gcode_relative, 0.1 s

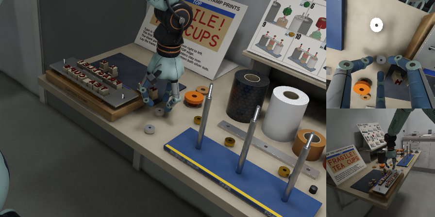R 437 -174 40, 0 0 -100, 20 98 0, 40, tips 0 -28 146, 24 14 147, -24 14 147. Base. Camera -232 -695 589, 66 50 -56, 66 -74 11

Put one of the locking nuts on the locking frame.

G91 G1 X-0.5 Y0.2 Z-1.6 A0.0 B0.0 C4.2 S25.6
M100 (thumb) 0.0 1.5 0.5
M100 (middle) 0.9 -0.5 0.0
